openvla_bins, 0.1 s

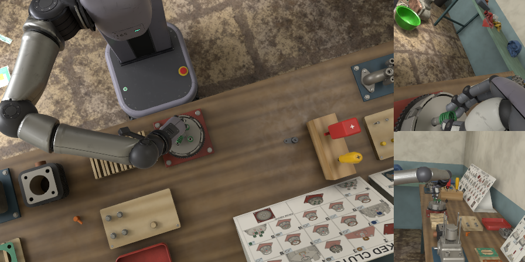R -66 -5 1004, 1 12 99, 68 -73 8, 9, tips 13 27 104, 20 48 105, 5 50 105, -9 35 49. Base. Camera 1122, 0 -11 -99

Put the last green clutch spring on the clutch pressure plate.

128 128 129 128 128 128 0 128 128 128 128 128 128 128 128 128 128 128 128 128 128 128
